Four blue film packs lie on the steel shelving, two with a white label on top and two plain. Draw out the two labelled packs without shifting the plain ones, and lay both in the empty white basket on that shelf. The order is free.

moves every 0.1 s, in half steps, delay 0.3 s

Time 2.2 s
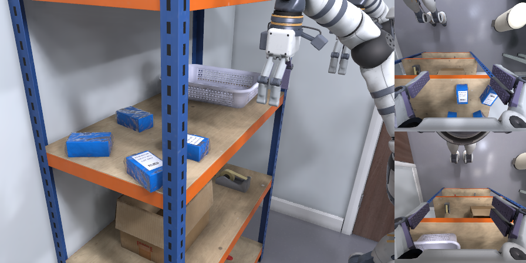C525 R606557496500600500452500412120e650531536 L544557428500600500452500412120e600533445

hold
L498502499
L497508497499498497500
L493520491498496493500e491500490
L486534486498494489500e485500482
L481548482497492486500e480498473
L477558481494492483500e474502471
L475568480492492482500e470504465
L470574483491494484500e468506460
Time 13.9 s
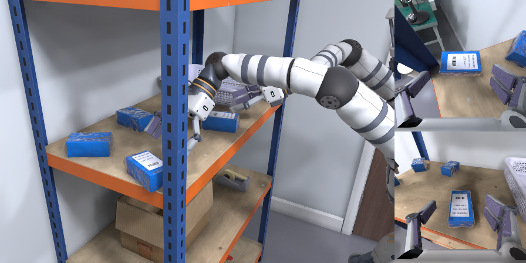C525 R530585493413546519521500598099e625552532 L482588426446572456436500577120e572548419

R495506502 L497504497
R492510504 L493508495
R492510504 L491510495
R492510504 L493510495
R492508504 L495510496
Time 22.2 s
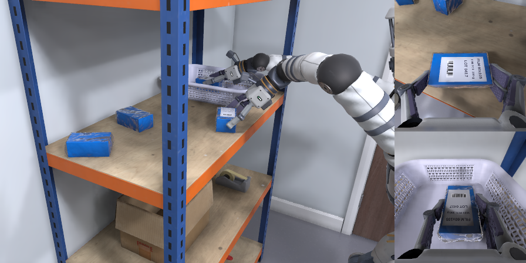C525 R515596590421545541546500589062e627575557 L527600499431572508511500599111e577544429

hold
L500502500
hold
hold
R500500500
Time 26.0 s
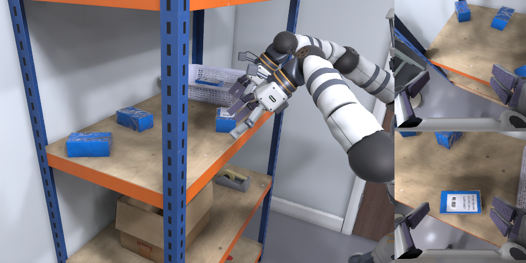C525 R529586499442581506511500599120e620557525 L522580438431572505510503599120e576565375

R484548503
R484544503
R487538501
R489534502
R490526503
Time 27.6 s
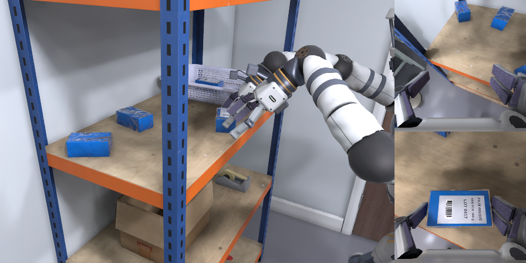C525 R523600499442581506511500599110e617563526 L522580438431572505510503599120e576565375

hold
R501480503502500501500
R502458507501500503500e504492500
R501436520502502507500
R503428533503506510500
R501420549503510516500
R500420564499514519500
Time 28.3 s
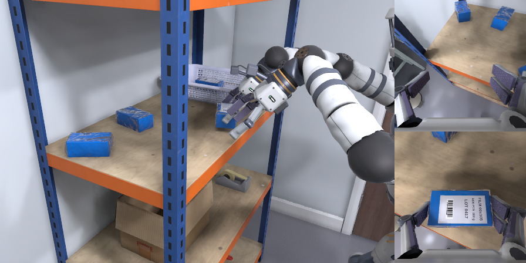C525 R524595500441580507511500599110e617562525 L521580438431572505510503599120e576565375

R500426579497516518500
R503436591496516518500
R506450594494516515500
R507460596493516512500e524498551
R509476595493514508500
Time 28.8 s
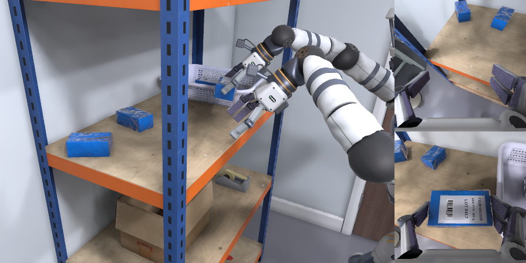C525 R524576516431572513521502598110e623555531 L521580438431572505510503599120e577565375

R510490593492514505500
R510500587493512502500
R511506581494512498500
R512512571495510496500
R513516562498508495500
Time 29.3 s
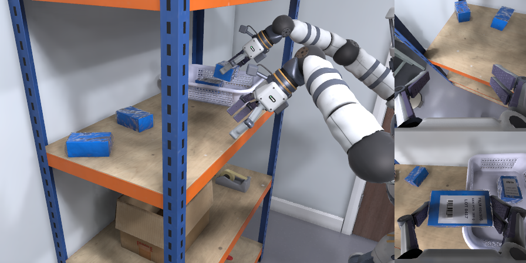C525 R526570540428567518533511594110e629554544 L521580438431572505510503599120e576565375

R512520554498506493500
R510518542500506494500
R505510525500504496500
hold
hold
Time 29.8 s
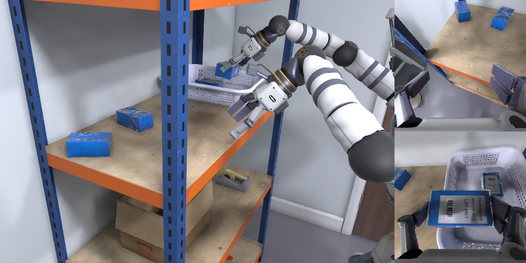C525 R528574556432570520540512591110e631556550 L522580438431572505510503599120e577565375

R501498498
hold
R503506510501500498500
R507516526500502496500
R511530540501504492500
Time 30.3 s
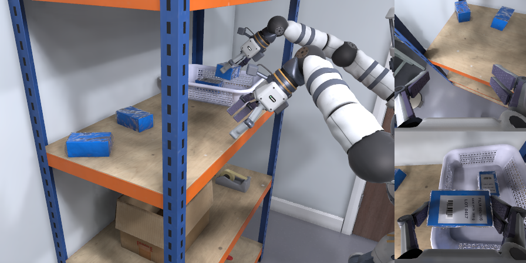C525 R529575559433571521541511591110e631557550 L521580438431572505510503599120e576565375

R510542547502504488500e490522509
R508548541503504486500e490526505
R509552533503502486500e487524506
R508548524505502487500
R506544517504500489500
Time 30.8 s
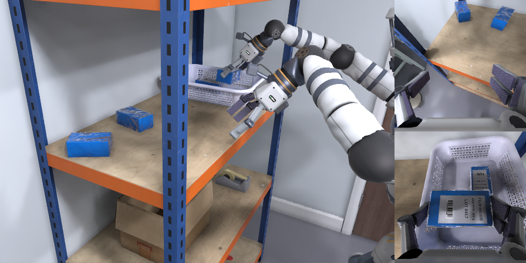C525 R530582567439576523544508590110e630559552 L522580438431572505510503599120e577565375

R502540511503500493500
R501536509502500494500
R500528506
R499524502
R499518502501500498514
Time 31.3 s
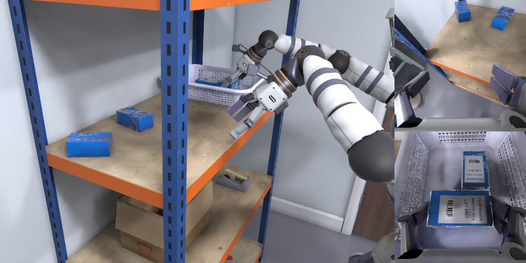C525 R531595572447580526545501590110e628565553 L521580438431572505510503599120e577565375

R500508500
hold
hold
hold
hold
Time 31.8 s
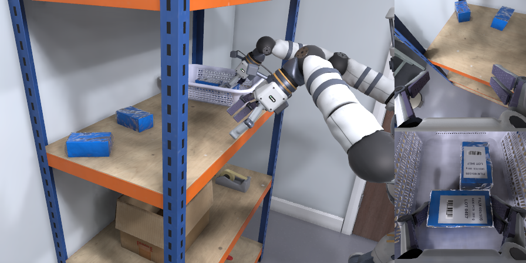C525 R531599573448581526545500590111e627567553 L521580438431572505510503599120e577565375

hold
hold
R505480498
R511460493
R516440491
R521436489500500500500
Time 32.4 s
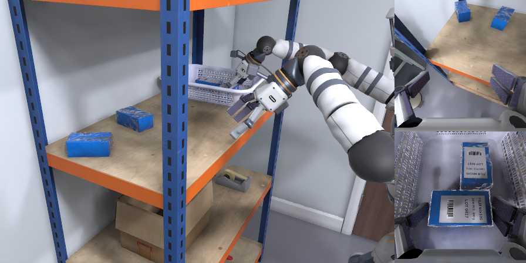C525 R531599573448581526544500590120e627567553 L522580438431572505510503599120e577565375

R537430482501500503500
R555430473e551462530
R572438467500500504500
R578448463500500504500
R583462460499500504500
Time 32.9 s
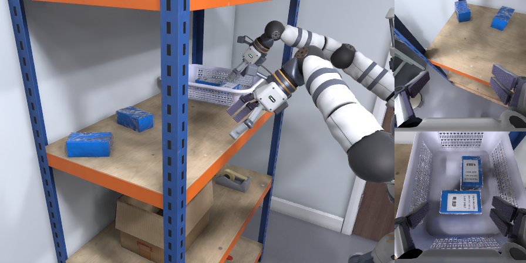C525 R538583569446580527545500590120e631559553 L521580438431572505510503599120e576565375

R580472462499500502500
R575480466e557486525
R569482468498500499500
R564484471497500501500
R559486473
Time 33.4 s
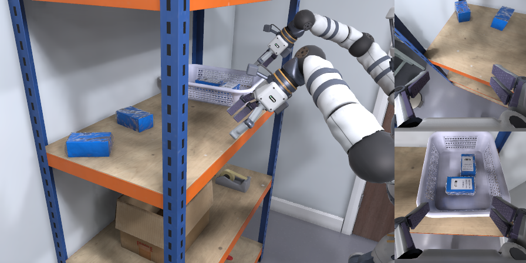C525 R557572560443577528545500589120e650550563 L522580438431572505510503599120e576565375

R551490476e526500512
R542492479e514510514
R537492482498500499500e511508511
R532494484
R521496491
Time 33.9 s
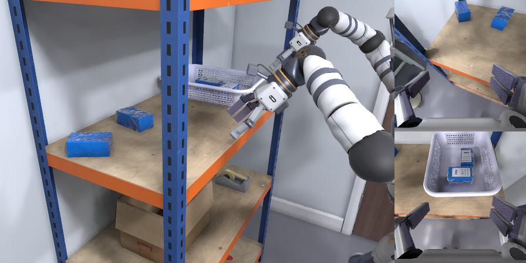C525 R572568553441576528545502589120e661548567 L522580438431572505510503599120e577565375

hold
hold
hold
hold
hold
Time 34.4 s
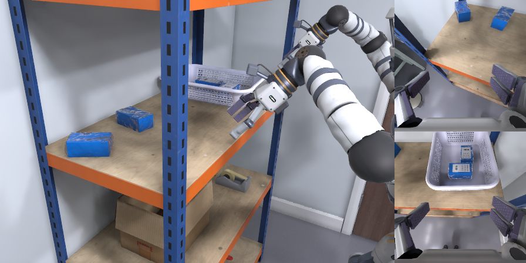C525 R578567550441576528545502589120e664549569 L522580438431572505510503599120e577565375

hold
hold
hold
hold
hold
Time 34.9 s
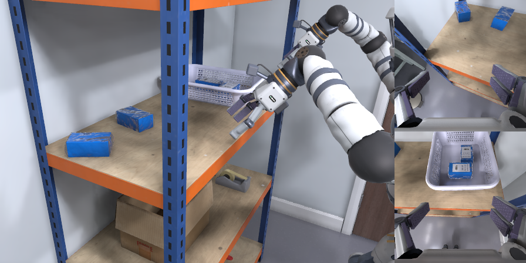C525 R578567550442576527545502589120e664549569 L522580438431572505510503599120e576565375

hold
hold
hold
hold
hold
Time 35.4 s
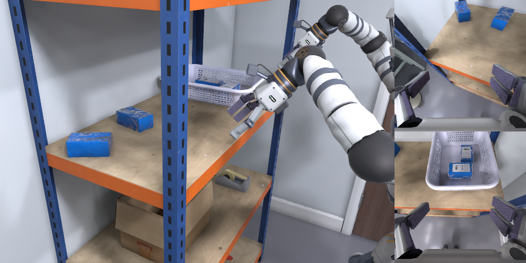C525 R578567550442576527545502589120e664549569 L522580438431572505510503599120e576565375

done
